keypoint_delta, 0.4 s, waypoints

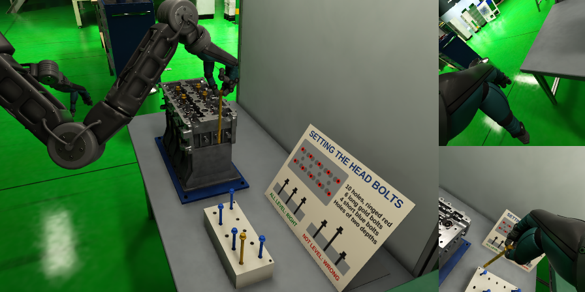R 4 335 798, 1 100 0, 93 -1 37, 4, tips 15 38 124, 24 57 125, 6 57 125, -10 43 56. L -594 619 1272, 0 100 0, -31 0 -95, 96, tips 15 12 123, 21 -106 124, 4 -106 125, -13 -107 122. Camera 782, 0 54 84, 100 0 0

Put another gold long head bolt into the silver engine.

R490458583506500503498499500t502512496i498493498m500493496r500499501 L500500500500500500501500500
